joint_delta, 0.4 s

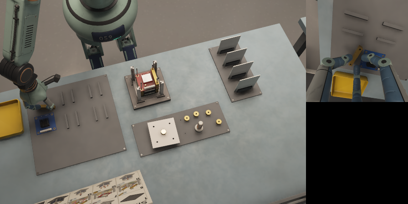R joints 40 30 106 8 39 -30, 354 -311 51, 0 1 -100, 96 -28 -1, 26, tips 0 -21 147, 18 10 146, -18 10 147. Torso joints 280. Base. Camera 934 -64 1136, -39 12 -91, 29 96 0

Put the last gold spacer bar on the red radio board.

R501503500495495498501t500500500i500500500m500500500 B500500500
